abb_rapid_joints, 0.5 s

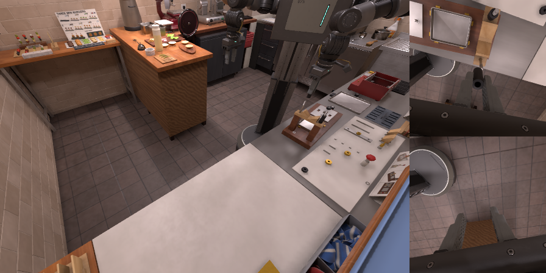R joints 112 53 -112 124 -79 9 96, 431 -351 1182, 0 0 -100, 89 -45 0, 42. L joints 105 11 -113 92 -69 14 53, 541 103 1148, 0 0 -100, 89 -46 0, 17. Torso joints 936. Base. Camera 1437 -86 1580, -65 -27 -71, -39 92 0
T_ROB_R: MoveAbsJ [112.4,53.4,-112.2,124.3,-79.2,8.6,95.7], vmax, fine, tool0;
T_ROB_R: g_MoveTo 41.5;
T_ROB_L: MoveAbsJ [104.6,11.3,-113.2,91.9,-69.3,13.7,52.9], vmax, fine, tool0;
T_ROB_L: g_MoveTo 16.5;
Set_torso [935.9];
Set_base [0.0,0.0,0.0];

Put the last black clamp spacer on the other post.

T_ROB_R: MoveAbsJ [112.5,53.6,-112.2,124.4,-79.3,8.8,95.5], vmax, fine, tool0;
T_ROB_L: MoveAbsJ [103.4,8.6,-113.2,89.9,-68.8,13.3,53.9], vmax, fine, tool0;
T_ROB_L: g_MoveTo 0.0;
Set_torso [934.9];
